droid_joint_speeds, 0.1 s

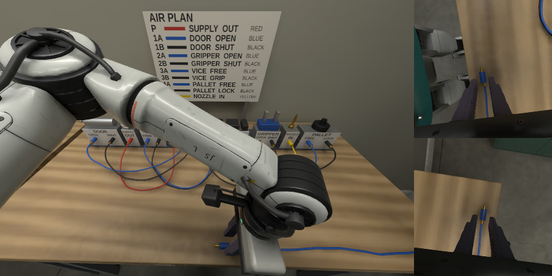R joints 106 118 -99 120 -104 99 -87, 226 -576 49, -1 -17 -98, -100 3 0, 25. L joints 109 -10 -101 108 -72 80 21, 239 -55 50, 1 17 -99, 100 -4 0, 25. Torso joints 326. Base. Head 0 41. Camera 154 0 454, 75 0 -66, 0 -100 0

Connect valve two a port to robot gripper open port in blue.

[-0.11, 0.03, -0.22, -0.04, -0.12, -0.31, 0.00, 0.81, -0.12, 0.00, -0.18, 0.07, -0.17, -0.14, 0.06, 0.81, 0.000, 0.000, 0.000, 0.00, 0.00, 0.00]
